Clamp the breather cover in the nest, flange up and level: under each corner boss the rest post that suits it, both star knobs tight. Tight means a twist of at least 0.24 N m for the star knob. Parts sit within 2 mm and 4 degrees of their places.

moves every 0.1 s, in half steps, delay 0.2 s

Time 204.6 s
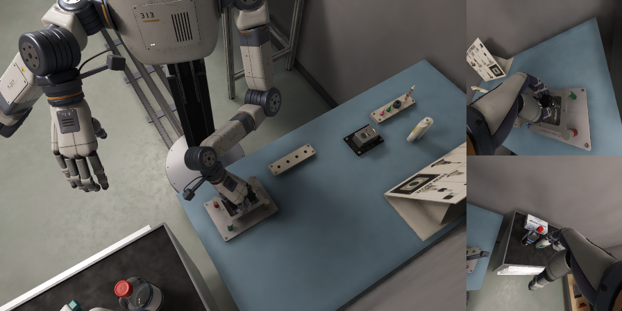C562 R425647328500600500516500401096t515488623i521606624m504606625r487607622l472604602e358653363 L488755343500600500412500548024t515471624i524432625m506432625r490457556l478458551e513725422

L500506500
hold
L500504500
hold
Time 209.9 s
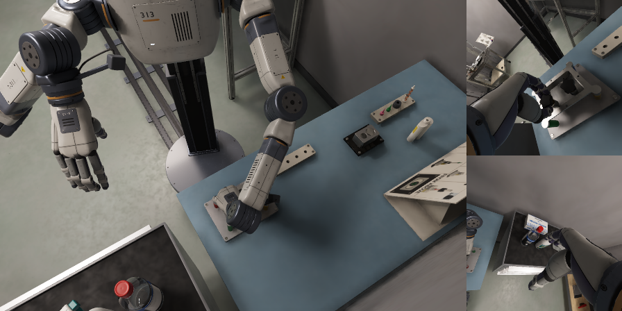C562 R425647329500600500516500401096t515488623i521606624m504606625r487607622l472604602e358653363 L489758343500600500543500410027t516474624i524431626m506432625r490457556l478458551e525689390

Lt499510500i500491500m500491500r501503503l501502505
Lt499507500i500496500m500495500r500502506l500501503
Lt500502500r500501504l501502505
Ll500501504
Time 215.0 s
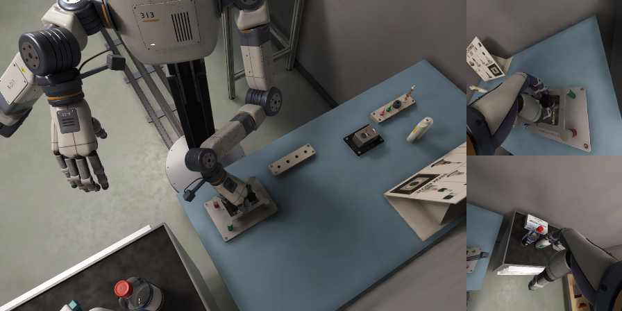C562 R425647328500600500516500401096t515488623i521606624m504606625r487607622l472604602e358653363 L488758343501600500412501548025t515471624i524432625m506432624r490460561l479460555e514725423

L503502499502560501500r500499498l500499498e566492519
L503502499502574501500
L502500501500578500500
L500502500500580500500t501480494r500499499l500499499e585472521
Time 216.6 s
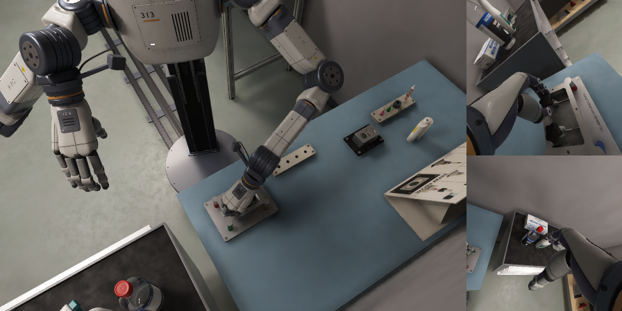C562 R426647329500600500516500401096t515488623i521606624m504606625r487607622l472604602e358653363 L489758343500600500584500554025t516472624i523432625m506432624r490458556l478458551e556699419

L498502499502580501500
L498502499501582498500
L498502499501582498500i499509497m500507498r500499500
L498502499503582499500
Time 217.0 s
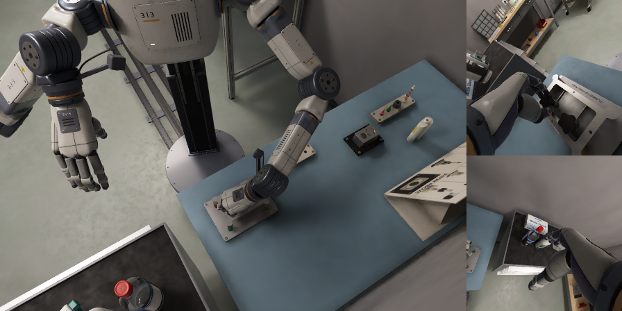C562 R425647329500600500516500401096t515488623i521606624m504606625r487607622l472604602e358653363 L489758343500600499600500499025t516472624i523432625m506432624r490458556l478458551e549697409

L498502499503580499500
L497502501501580498500
L497502501501580498500
L497502501501574498500
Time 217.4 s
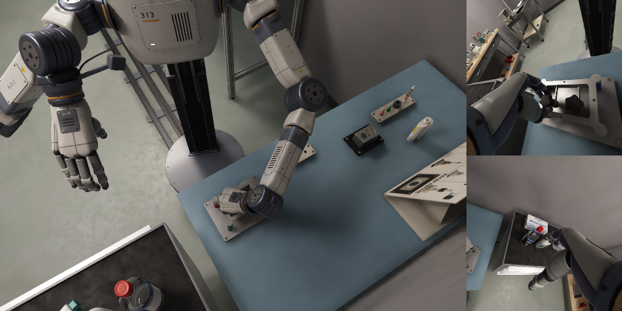C562 R425647328500600500516500401096t515488623i521606624m504606625r487607622l472604602e358653363 L489758343500600499583500444025t516471624i524432625m506432624r490457556l478458551e536693397

L497502501501560498500e450478466
L497502501501542498500
hold
L499502502501506498500t499480493
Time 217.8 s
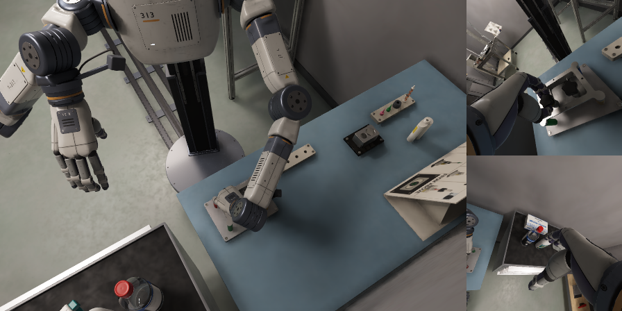C562 R425647328500600500516500401096t515488623i521606624m504606625r487607622l472604602e358653363 L489758343499600499548500412025t516471624i524432625m506432624r490457556l478458551e526689390

hold
hold
Lt500488497i499506499m500505499
Lt500498500i500501500m500501500
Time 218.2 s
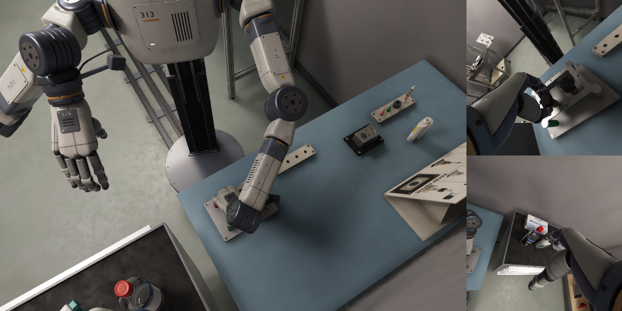C562 R425647328500600500516500401096t515488623i521606624m504606625r487607622l472604602e358653363 L489758343500600499543500410024t516471624i524432625m506432624r490457556l478458551e525689390

Lt500502500i500498500m500498500
Lt500503500i500496500m500496500
Lt500509500i500492500m500492500r500501501l500501501
Lt500510500r500502504l500500503
Li500496500r500501503l500501504
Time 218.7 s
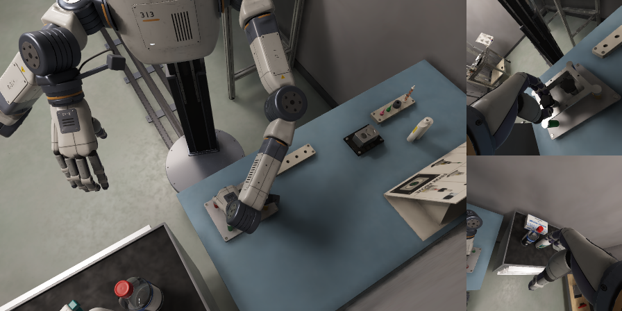C562 R425647328500600500516500401096t515488623i521606624m504606625r487607622l472604602e358653363 L489758343500600500543500410031t516475624i524429625m506429625r490457556l478458551e525689390

Lt499503500r500501507
Ll501502505
Ll501502503
L500500500500494500500r500500502l501501503
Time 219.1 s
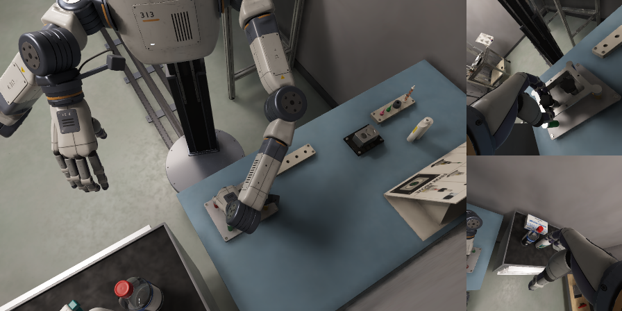C562 R425647328500600500516500401096t515488623i521606624m504606625r487607622l472604602e358653363 L489758343500600500543500410045t515484624i524424625m506424625r490459562l478459555e525689390

L500500500500476500500r500500502
L500500500500452500500l500500502
L502500501500430500500l500500501
L502500501500414500500
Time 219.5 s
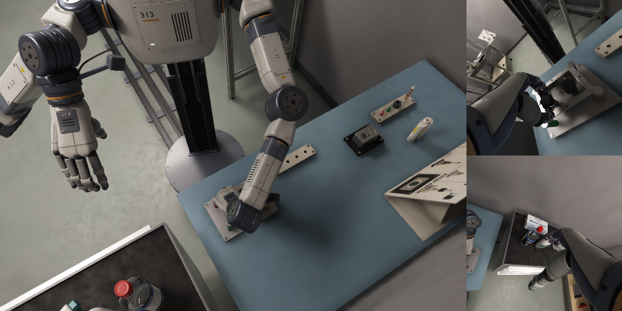C562 R425647328500600500516500401096t515488623i521606624m504606625r487607622l472604602e358653363 L488759343500600500553500415045t515483624i524424625m506424625r490459566l479461559e529691392

L504500502499406502500e580522561
L502500501499404502500
L501498503499406502500
L499500502499406502500
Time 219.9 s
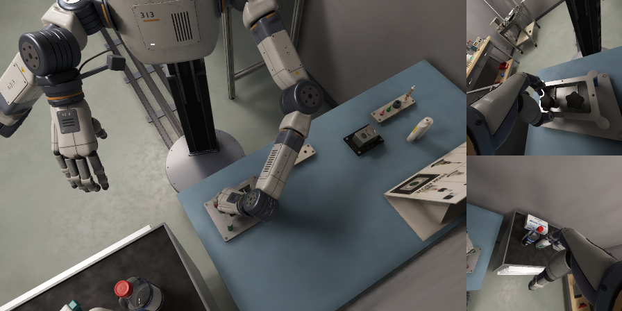C562 R425647328500600500516500401096t515488623i521606624m504606625r487607622l472604602e358653363 L489759343501600500593499462045t515483624i524424625m506424625r490459566l479461560e544695404

L499500502497406501500
L499500502497408501500
L499500502497410501500
L499500502500412500500e516524547
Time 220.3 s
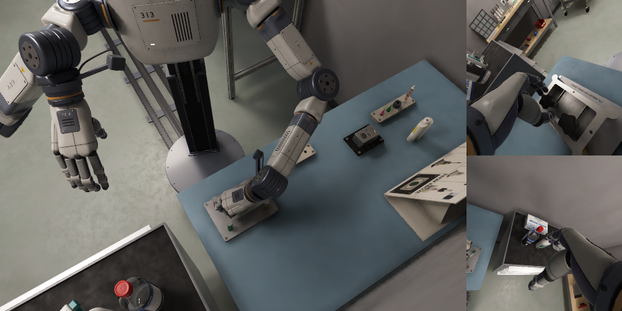C562 R425647328500600500516500401096t515488623i521606624m504606625r487607622l472604602e358653363 L489758343501600500596499529045t515483624i524424625m506424625r490459566l479461560e555698417

L497500501500412500500
L497500501498410499500
L496498500497408501500
L498500499498406499500
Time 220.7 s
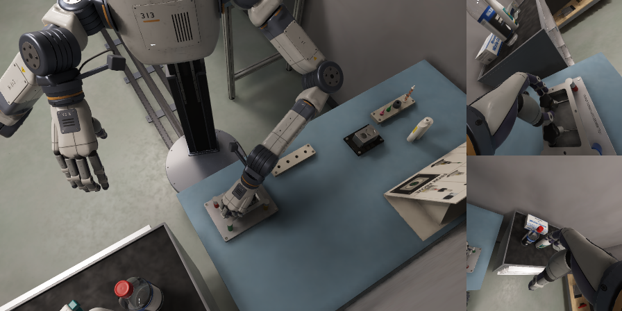C562 R425647328500600500516500401096t515488623i521606624m504606625r487607622l472604602e358653363 L489759344501600501559499580045t515483624i524424625m506424625r490459566l479461560e555705426

L498500499498404499500
L498500499499404497500
L498500499501406498500
L498500499501406498500
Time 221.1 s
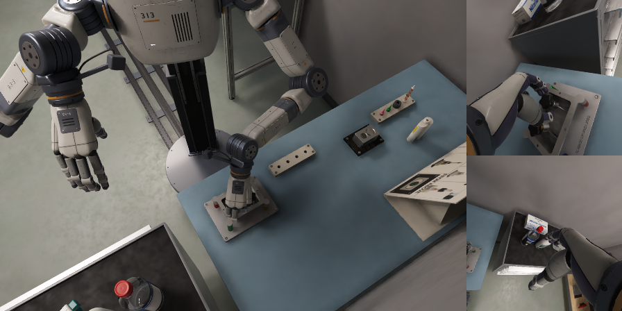C562 R425647329500600500516500401096t515488623i521606624m504606625r487607622l472604602e358653363 L488758344500600499495501600045t515483624i524424625m506424625r490459566l479461560e542717429

L498502499501404498500e400530474
L497502501501408498500t500499500
L497500501501424498500t500494499i500502500m500502500r500500499l500500499
L497502503503446497500t500499500i500499500m500499500r500501500l501500500
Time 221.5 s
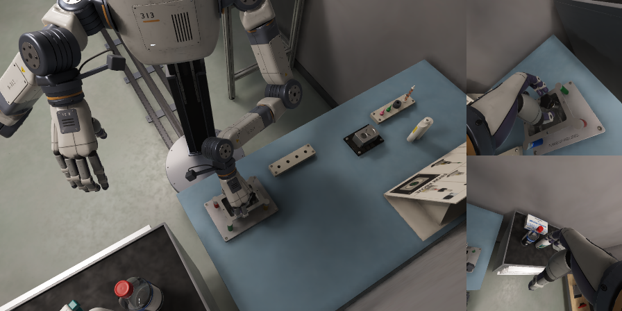C562 R425647328500600500516500401096t515488623i521606624m504606625r487607622l472604602e358653363 L488758343499600499433500574045t515483624i524424625m506424625r490459566l479461560e522724425

L497500501503470497500t501493499i500503500m500503500r500500499l500500499
Lt500502501i500500501m500500501r500500501l500500501
hold
Lt500499500i500504500m500504500
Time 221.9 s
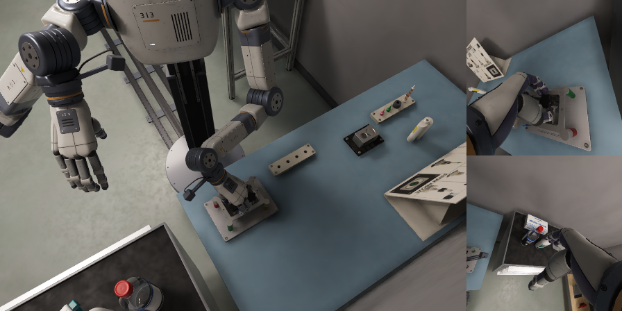C562 R425647328500600500516500401096t515488623i521606624m504606625r487607622l472604602e358653363 L488758343501600500412500548039t515479624i524425625m506425625r490460566l479461559e514725422

Lt500494499i500503499m500503499r500500499l500500499
Lt500497500i500504500m500504500r500500499l501500500
Lt500494499i500504499m500503499l500500499
Lt500498500i500504500m500504500l500500501
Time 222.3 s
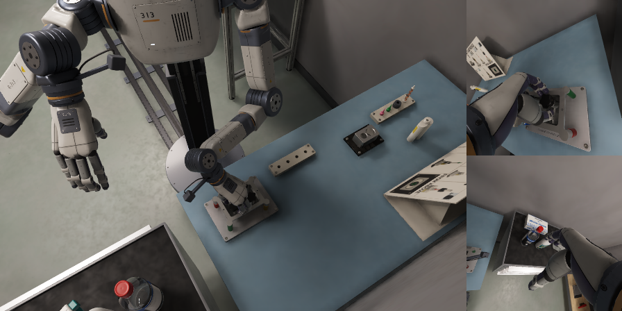C562 R425647328500600500516500401096t515488623i521606624m504606625r487607622l472604602e358653363 L488758343501600500412501548034t515477624i524428625m506428625r490460566l478461559e514725422

Lt500497500i500505500m500504500
L500500500t500498501i500499501m500499501
Li500498500
Lt500501500i500502500m500501500
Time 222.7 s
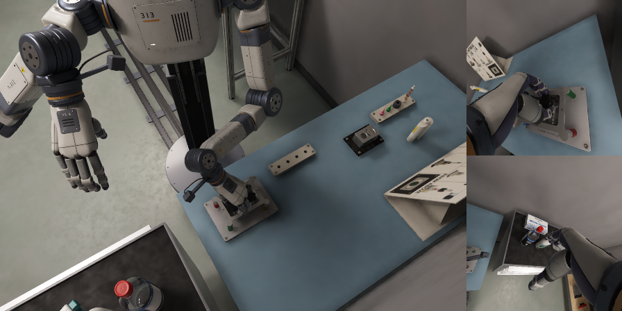C562 R426647328500600500516500401096t515488623i521606624m504606625r487607622l472604602e358653363 L488758343501600500412501548029t515474624i524431626m506430625r490460566l478461560e514725422

Lt500493498i499507499m500506499r500500499l501500498
Lt501484495i499512498m500510497r500500497l501500497
Lt502479493i498513496m499512495
Lm499511496r500500497l501500497
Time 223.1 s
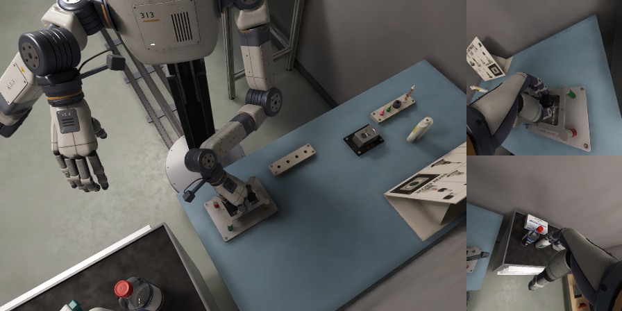C562 R425647328500600500516500401096t515488623i521606624m504606625r487607622l472604602e358653363 L488758343501600500412501548026t515472624i524432626m506431625r490460565l479461559e514725422

Lt502479493i498512496r500500497
Ll501500498
L500500500500502500500i498513497r500500497l500500498
L500500500499516502500l500500498
L500500500500534500500
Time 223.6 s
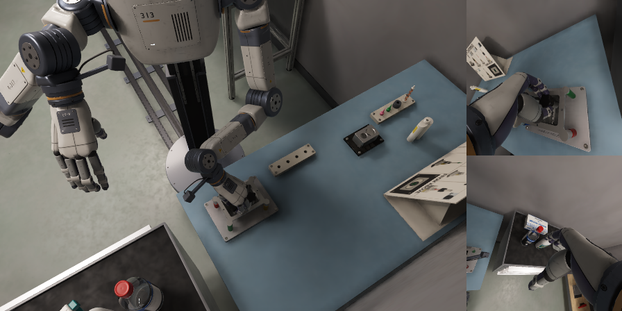C562 R425647328500600500516500401096t515488623i521606624m504606625r487607622l472604602e358653363 L488758343501600500412501548024t515471624i524432625m506432625r490460560l479461555e514725422

L500500500500554500500r500499497l500499498e562494517
L500502500500570500500
L502502501500578500500
L502502501499580502500t501479493r500499499l500499499
